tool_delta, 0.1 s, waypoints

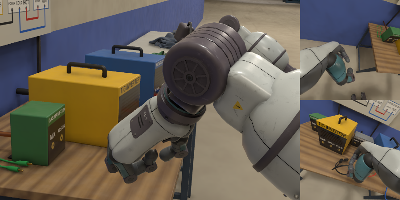R 177 367 1608, -6 98 -20, -97 -1 25, 0, tips 24 48 135, 28 66 136, 8 56 78. L 22 293 656, 28 74 61, 91 -40 7, 13, tips 24 -35 133, 26 -82 135, 9 -55 93. Base. Camera 1382, 1 27 96, 100 -5 0

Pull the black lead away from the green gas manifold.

R489457552500500499500t504522486i504481487m500500500 L501500500500500500501t499500500i500499500m500500500 B500500500
